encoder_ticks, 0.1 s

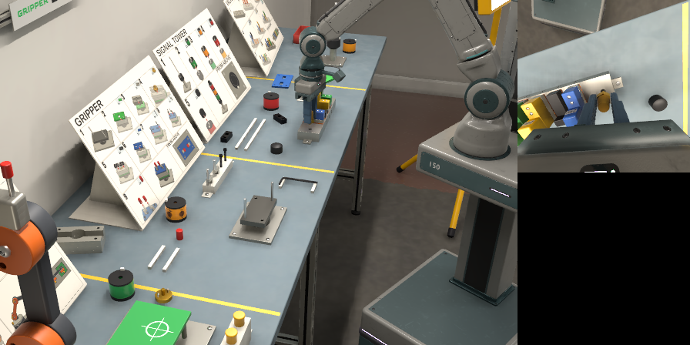R joints 70 27 19 108 -12 48 -153, 334 -392 67, 0 1 -100, 95 31 0, 24. Torso joints 480. Base. Camera 1655 760 899, -60 -62 -50, -72 70 0
2848,2358,2266,3272,1916,2589,305,24,480,0,0,2048

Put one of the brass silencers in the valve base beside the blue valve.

2845,2365,2263,3278,1911,2575,310,0,480,0,0,2048
